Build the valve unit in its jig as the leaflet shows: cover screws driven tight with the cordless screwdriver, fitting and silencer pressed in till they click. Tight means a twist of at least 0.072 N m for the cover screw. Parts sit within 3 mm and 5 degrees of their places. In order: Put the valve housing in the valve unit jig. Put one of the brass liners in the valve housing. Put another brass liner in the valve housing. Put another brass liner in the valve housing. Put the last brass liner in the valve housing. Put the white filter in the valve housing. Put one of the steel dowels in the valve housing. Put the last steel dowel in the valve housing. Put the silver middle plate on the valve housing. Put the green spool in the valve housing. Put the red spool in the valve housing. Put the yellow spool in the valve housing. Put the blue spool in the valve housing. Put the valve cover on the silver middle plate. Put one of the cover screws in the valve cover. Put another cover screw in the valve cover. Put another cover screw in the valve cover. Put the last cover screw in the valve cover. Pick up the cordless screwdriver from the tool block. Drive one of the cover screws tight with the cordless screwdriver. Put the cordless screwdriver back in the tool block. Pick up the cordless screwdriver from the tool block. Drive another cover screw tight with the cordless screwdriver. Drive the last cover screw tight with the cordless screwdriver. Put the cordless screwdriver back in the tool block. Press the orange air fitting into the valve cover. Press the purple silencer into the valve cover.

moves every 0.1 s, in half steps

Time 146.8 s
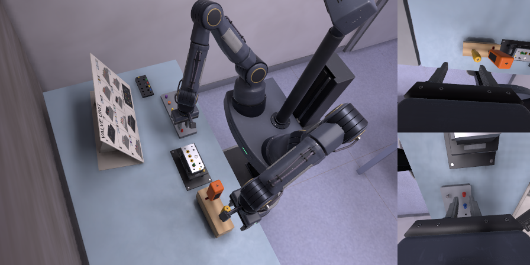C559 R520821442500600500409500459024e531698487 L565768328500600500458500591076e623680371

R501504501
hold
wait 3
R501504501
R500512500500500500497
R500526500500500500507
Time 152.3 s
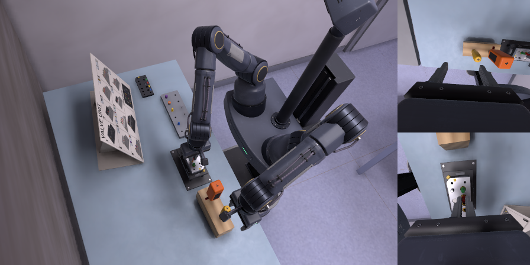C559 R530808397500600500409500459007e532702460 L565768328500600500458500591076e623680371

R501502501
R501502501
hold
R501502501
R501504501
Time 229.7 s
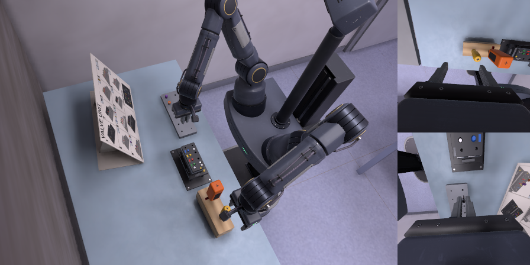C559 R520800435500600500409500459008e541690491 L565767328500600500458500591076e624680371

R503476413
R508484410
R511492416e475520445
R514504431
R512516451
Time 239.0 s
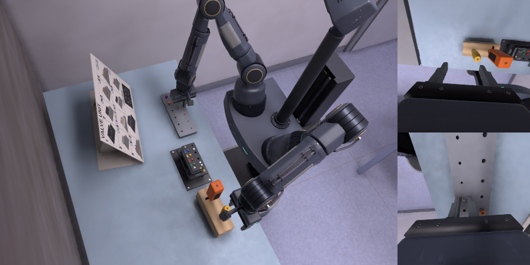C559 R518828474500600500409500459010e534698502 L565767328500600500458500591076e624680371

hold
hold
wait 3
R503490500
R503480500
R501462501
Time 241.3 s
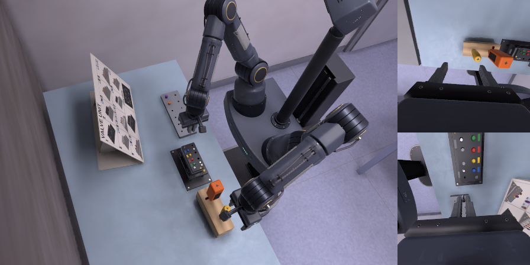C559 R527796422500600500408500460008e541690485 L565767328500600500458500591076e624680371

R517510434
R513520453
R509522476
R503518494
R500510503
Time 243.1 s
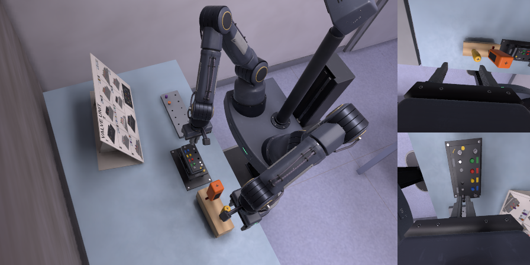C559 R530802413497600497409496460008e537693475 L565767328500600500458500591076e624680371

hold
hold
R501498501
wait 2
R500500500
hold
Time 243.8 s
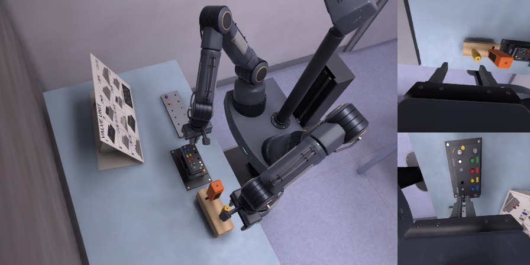C559 R530802413497600497409496460008e537693475 L565767328500600500458500591076e624680371

R500502500
R500502500499500499500
R501504501
R501504501
R501504501
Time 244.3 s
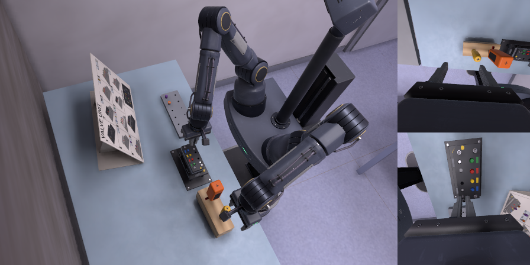C559 R530804413498600496409496460008e537694475 L565767328500600500458500591076e624680371

R503502500
R501502501
R501504501
R501504501
R501504501
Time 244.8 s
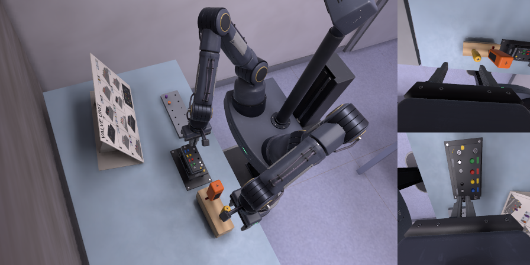C559 R530805413498600496409496460008e536694474 L565767328500600500458500591076e624680371

hold
R501504501
R501504501
R501504501
R501502501
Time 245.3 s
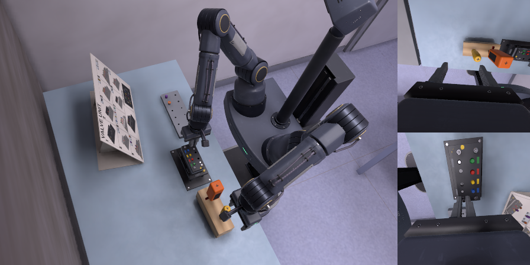C559 R530806413498600496409496460008e536695473 L565767328500600500458500591076e624680371

R503504503
R501498501
hold
hold
hold
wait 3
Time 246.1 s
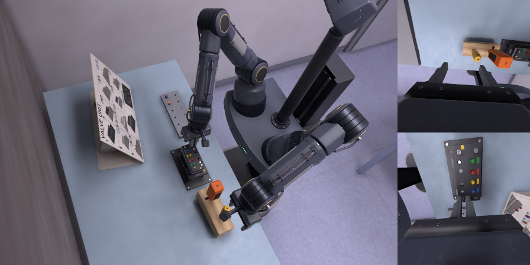C559 R530806413498600496409496460008e536695473 L565767328500600500458500591076e624680371

R500496503
R500498503
hold
R501502501
hold
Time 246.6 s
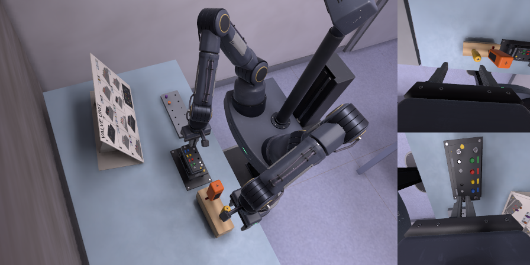C559 R530806413498600496409496460008e536695474 L565767328500600500458500591076e624680371

R501502501
hold
R501502501
R501502501
R501502501
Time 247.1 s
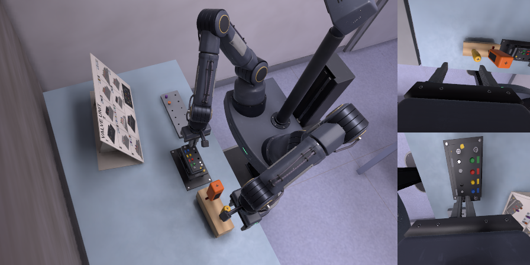C559 R530807413498600496409496460008e535695473 L565767328500600500458500591076e624680371

R501502501
R501502501
R501502501
R501502501
hold
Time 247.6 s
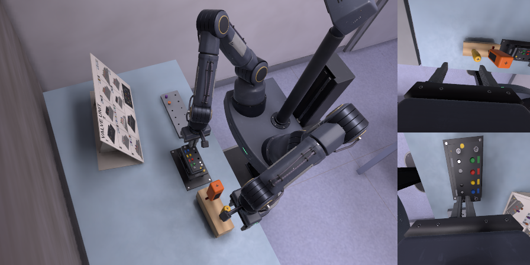C559 R530807413498600497409496460008e535696473 L565767328500600500458500591076e624680371

R501500501
hold
hold
R501500501500500500514
R501500501500500500509
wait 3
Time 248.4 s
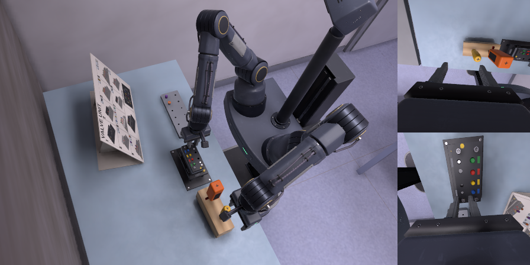C559 R530808413498600497409496460022e535696472 L565767328500600500458500591076e624680371

hold
hold
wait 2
R501488501
R500474503
R498454509
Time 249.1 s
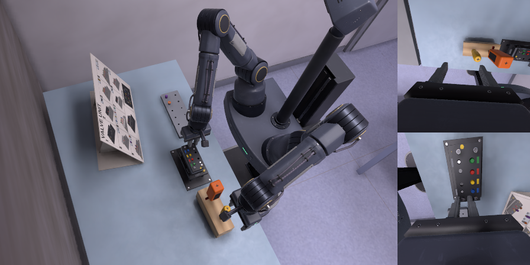C559 R530805413498600497409496460017e536695474 L565767328500600500458500591076e624680371

R494442519500500500505
R485446540
R475458564501500499503
R470466575
R467468578
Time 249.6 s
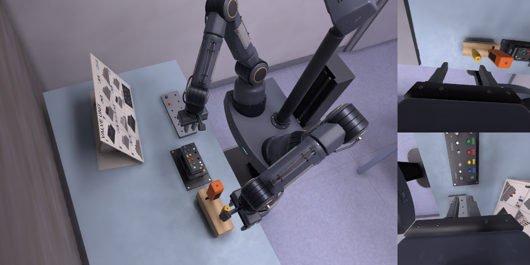C559 R524793425498600497409497460020e543689489 L565767328500600500458500591076e624680371

R468468577503498500500
R468466577503498500503
R470466575501500499500
R471468579501502499505
R470470578
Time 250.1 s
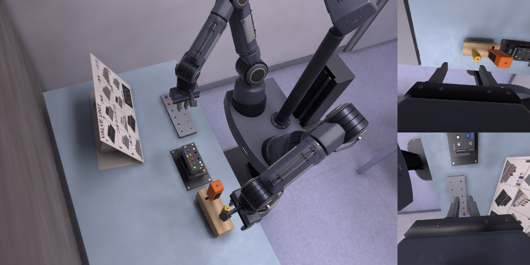C559 R516784445499600498409498459020e554686502 L565767328500600500458500591076e624680371

R467468578503500500507
R467468578
R468470577501500499503
R468472577
R468472577
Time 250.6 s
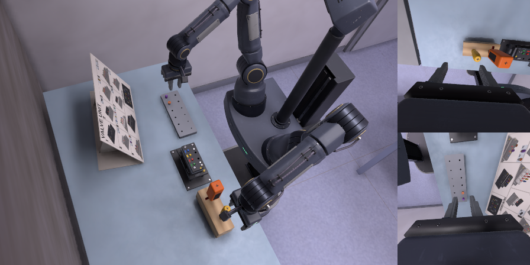C559 R506776466500600499409499459028e563684509 L565767328500600500458500591076e623680371

R470472572
R473474565503500500500
R481480550
R489488530501500501504
R497494516
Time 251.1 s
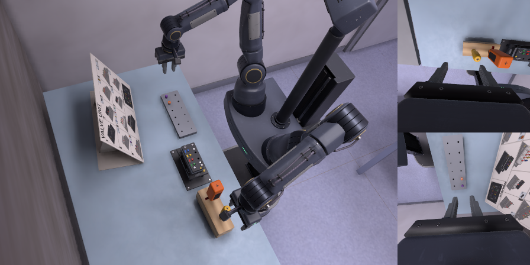C559 R500771480500600500409500459028e567683510 L565767328500600500458500591076e623680371

R500496506
R501498501500500500497
hold
hold
hold
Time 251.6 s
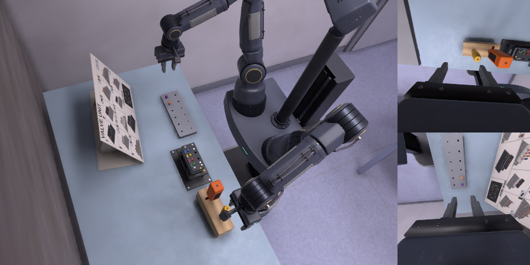C559 R500771481500600500409500459030e567683510 L565767328500600500458500591076e623680371

hold
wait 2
L499498510
L494498522500500500497
L483498539500498500507
L476500554500498500504
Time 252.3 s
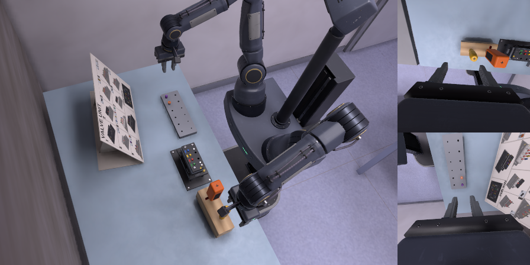C559 R500771481500600500409500459029e567683510 L563767332500600500457500590076e624680372

L474500568500498500500
L472500575500498500490
L470500578500496500494
L468504574500496500492
L473520562
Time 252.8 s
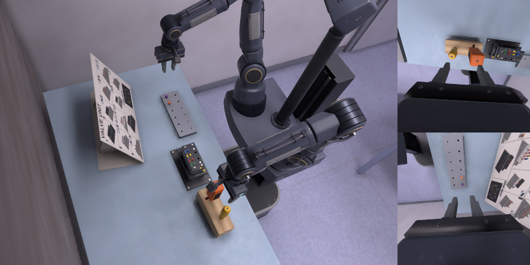C559 R500771481500600500409500459029e567683510 L555767351500600500455500589066e622679376

L480536546
L487534529501500501500
L494524516
L499510507
hold
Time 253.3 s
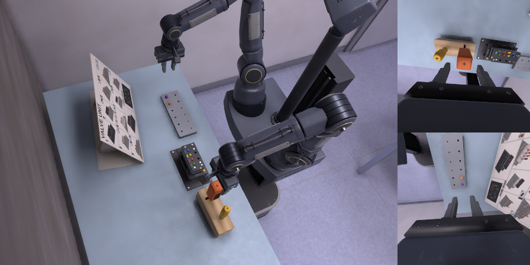C559 R499771481500600500409500459029e567683510 L551774358500600500454500589064e617679378

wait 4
L504500498
hold
hold
hold
L501504501
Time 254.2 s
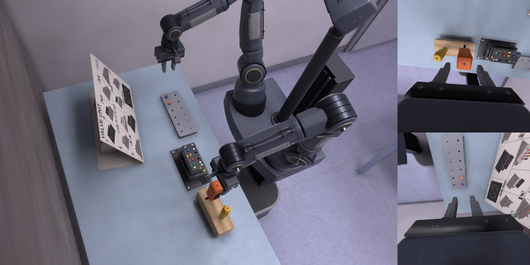C559 R500771481500600500409500459029e567683510 L551774358500600500455500589064e617679378

L501510501500500500503
L501522499
L501534499500500500496
L500542500e469504510
L500544500499500501492e465506512
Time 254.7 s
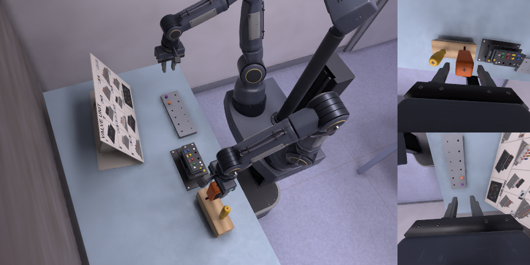C559 R499771481500600500409500459029e567683510 L551783358500600500455500589067e612680379

L501544501
L501544501500500500493
L503542500
L503540500
L501528501
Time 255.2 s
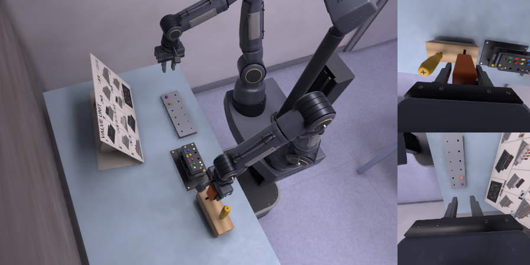C559 R499771481500600500409500459029e567683510 L551794358500600500455500589058e604682380

L501518501
hold
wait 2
L503498500500500500460
L503498500500500500460
L501500499499500501460
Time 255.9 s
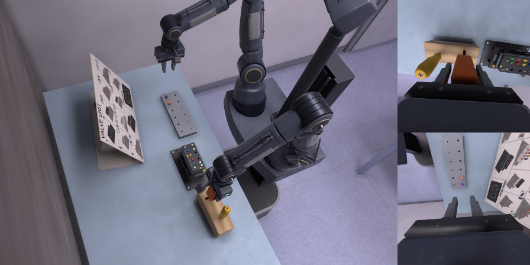C559 R500771481500600500409500459029e567683510 L551796358500600500455500589058e602682380

hold
L503498500500500500460
L503498500500500500490
L503498500500500500490
L503498500500500500490
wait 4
L503490500
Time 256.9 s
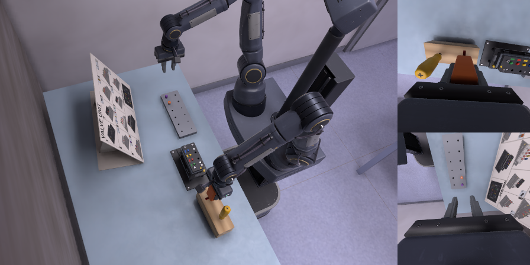C559 R499771481500600500409500459029e567683510 L551796358500600500455500589042e602682380

L503482500
L501466501
L501452501
L503436500
L501428499
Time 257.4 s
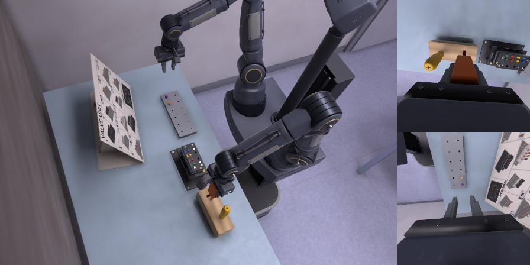C559 R499771481500600500409500459029e567683510 L551786358500600499455500589042e609680380

L500426500
L501428501
L503430506
L502432513
L496440529
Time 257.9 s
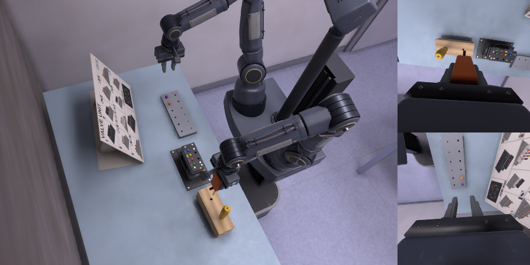C559 R500771481500600500409500459029e567683510 L551768359500600499455500589042e620678378

L491452543
L486470554
L482486562
L481496566e483498531
L482498567
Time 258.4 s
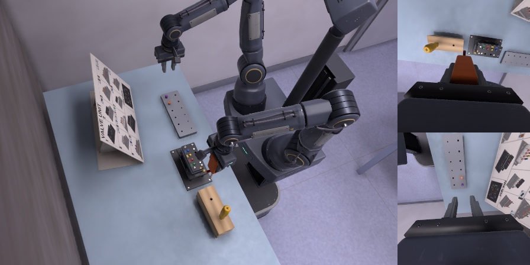C559 R499771481500600500409500459029e567683510 L546761374500600499455501589042e620678383

L483498566
L482500565
L484502556
L487506547
L493510526
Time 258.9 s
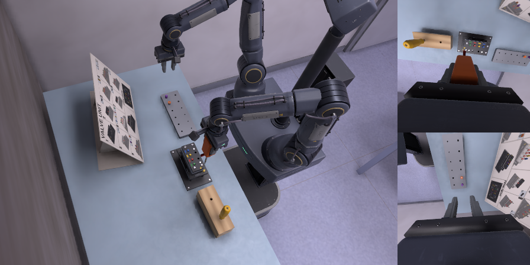C559 R499771481500600500409500459029e567683510 L541762390500600499455501589042e615678389

L498512509
L503506500
hold
hold
hold
L501498499
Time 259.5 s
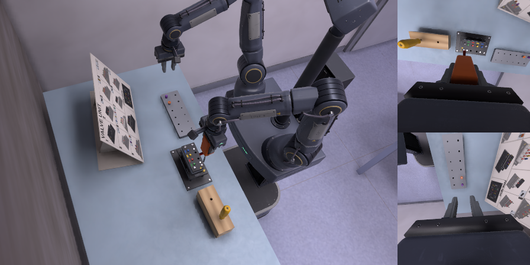C559 R499771481500600500409500459029e567683510 L540764391500600499455500589042e614678390

L501500499
L501504499
L501506499
L501506499
L501506499
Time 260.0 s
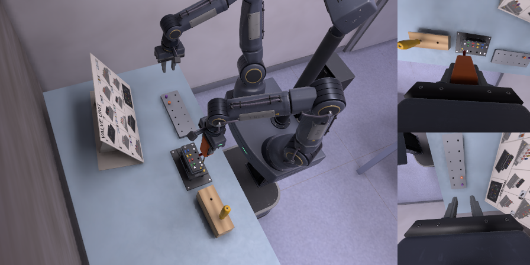C559 R499771481500600500409500459029e567683510 L540766390500600499455500589042e613678390

L500506500
L500504500
L500502500
L501500499
hold
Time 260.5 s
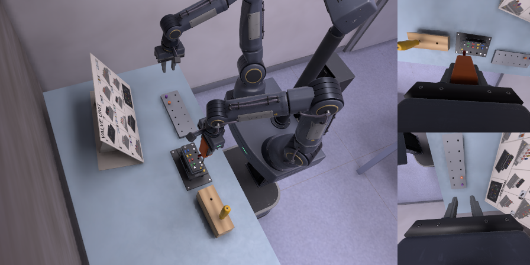C559 R499771481500600500409500459029e567683510 L539767390500600499455500589042e612679391

L503498500
L503498500
hold
hold
hold
hold
hold
hold
hold
L503496500
L503494500
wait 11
L503498500
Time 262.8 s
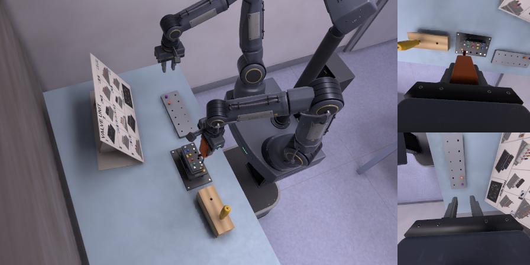C559 R499771481500600500409500459029e567683510 L539767390500600499455500589042e612679391

L503500500
L503502500
hold
L503500500
hold
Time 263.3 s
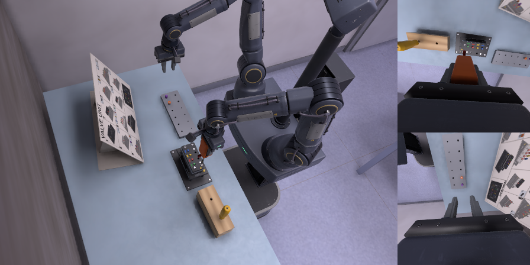C559 R499771481500600500409500459029e567683510 L539768391500600499455500589042e611679391

L504500498
L504500498
L501500499
L501500499
L503500500
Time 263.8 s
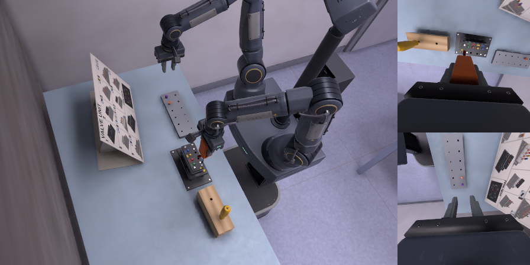C559 R499771481500600500409500459029e567683510 L539769390500600499455500589042e611679391

L503500500
L503500500
L503500500
L503502500
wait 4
L503498500
hold
hold
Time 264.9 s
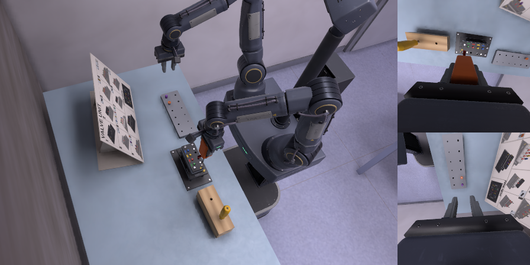C559 R499771481500600500409500459029e567683510 L540770391500600499455501589042e611679391

hold
hold
L503496500
hold
L503498500
hold
L503500500
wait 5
L501498499
hold
hold
L503500500
hold
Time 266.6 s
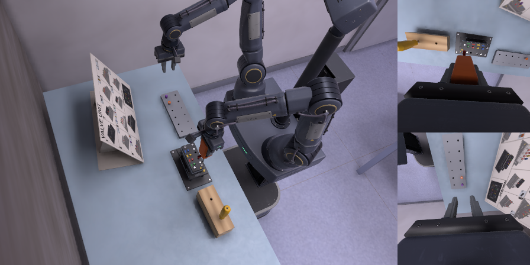C559 R499771481500600500409500459029e567683510 L539770391500600500455500589042e611679391

hold
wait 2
R503496500 L503496500
L503494500
L504492498
L504490498
